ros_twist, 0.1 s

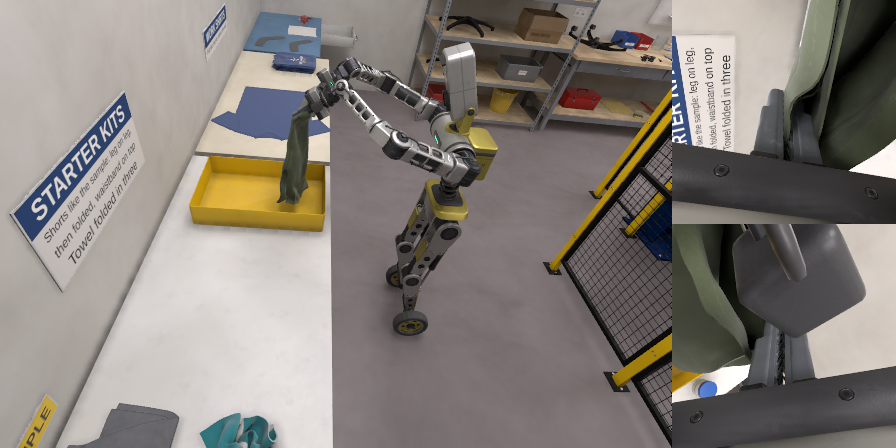R 662 -84 1333, 80 25 -55, 58 -6 81, 4. L 705 40 1313, 82 2 -57, -57 7 -82, 4. Base. Camera 645 1373 2010, -8 -72 -68, -99 2 11

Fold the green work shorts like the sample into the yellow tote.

right_twist: {linear: {x: 0.000, y: 0.000, z: 0.000}, angular: {x: 0.00, y: 0.00, z: 0.00}}
right_gripper: {position: 0.001}
left_twist: {linear: {x: 0.000, y: 0.000, z: 0.000}, angular: {x: 0.00, y: 0.00, z: 0.00}}
left_gripper: {position: 0.005}
cmd_vel: {linear: {x: 0.000, y: 0.000}, angular: {z: 0.00}}
